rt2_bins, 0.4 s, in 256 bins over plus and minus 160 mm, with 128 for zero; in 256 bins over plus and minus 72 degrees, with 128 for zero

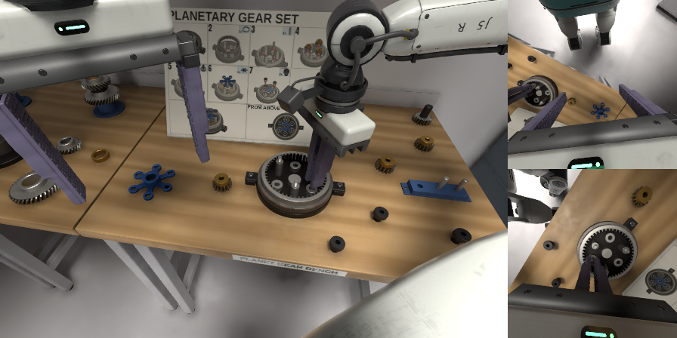R 370 -285 909, 0 0 -100, 99 -10 0, 9. L 372 -11 1062, 0 0 -100, 0 100 0, 128. Base. Head -27 46. Camera 141 -36 1263, 62 -31 -72, -45 -89 0

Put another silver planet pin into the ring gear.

0 128 128 128 128 128 128 208 128 128 128 128 128 128 0 128 128 128 128 128
